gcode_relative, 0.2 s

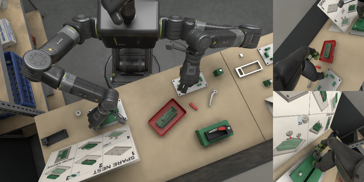R 509 -136 51, 0 0 -100, 66 -75 0, 40, tips 14 20 124, 25 74 125, 5 76 125, -10 40 62, -21 40 56. L 331 247 191, 0 0 -100, -100 8 0, 52, tips 15 -13 124, 23 -80 125, 6 -81 125, -10 -41 66, -21 -39 59. Base. Camera 574 44 1009, -23 0 -97, -1 100 0

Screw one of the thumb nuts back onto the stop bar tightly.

T1 G91 G1 X0.0 Y0.0 Z0.0 A-0.1 B0.0 C4.0 S36.9
T1 M100 (middle) 0.3 -2.1 -0.1
T1 M100 (ring) 0.1 0.2 1.0
T2 G91 G1 X0.0 Y0.0 Z0.0 A0.0 B0.0 C0.0 S51.6
